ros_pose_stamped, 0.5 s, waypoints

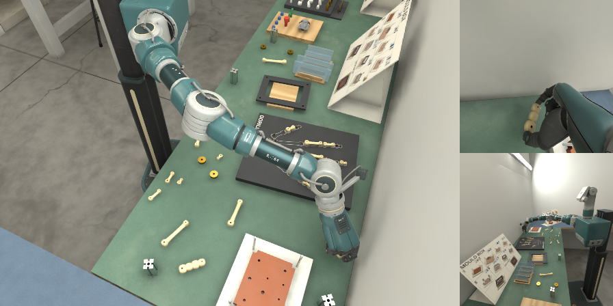R 656 -603 47, -1 0 -100, 58 -82 -1, 37, tips 15 12 124, 15 83 125, 6 45 63, -10 43 56, -22 42 51. Base. Camera 439 -959 877, -10 59 -80, 99 16 -1
pose: {position: {x: 0.6555, y: -0.6028, z: 0.0471}, orientation: {x: -0.953, y: -0.303, z: 0.004, w: 0.003}}
gripper: {position: 0.0372}
thumb: {thumb_x: 0.0152, thumb_y: 0.0117, thumb_z: 0.1242}
index: {index_x: 0.0148, index_y: 0.0830, index_z: 0.1251}
middle: {middle_x: 0.0061, middle_y: 0.0449, middle_z: 0.0627}
ring: {ring_x: -0.0104, ring_y: 0.0432, ring_z: 0.0557}
little: {little_x: -0.0220, little_y: 0.0419, little_z: 0.0509}
base: {forward: 0.0000, left: 0.0000, turn_left: 0.000}

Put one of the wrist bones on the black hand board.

pose: {position: {x: 0.5467, y: -0.4559, z: 0.0727}, orientation: {x: -0.990, y: -0.138, z: 0.003, w: 0.009}}
gripper: {position: 0.0217}
thumb: {thumb_x: 0.0159, thumb_y: 0.0237, thumb_z: 0.1232}
index: {index_x: 0.0158, index_y: 0.0710, index_z: 0.1243}
middle: {middle_x: 0.0062, middle_y: 0.0449, middle_z: 0.0626}
ring: {ring_x: -0.0107, ring_y: 0.0436, ring_z: 0.0554}
little: {little_x: -0.0214, little_y: 0.0412, little_z: 0.0510}
base: {forward: 0.0000, left: -0.0001, turn_left: 0.000}
